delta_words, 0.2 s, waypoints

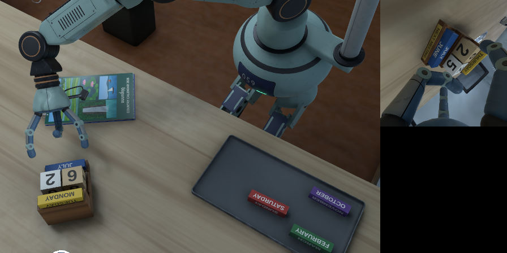R -331 885 568, 15 69 -70, 15 -72 -68, 96, tips 0 23 106, 63 37 146, -63 36 147. Base. Camera 967, 0 82 58, 100 0 0

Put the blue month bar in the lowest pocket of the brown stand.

R left 2 up 24 away 9 ccw 1 open 1t500501502i500500500m500500500 B500500500
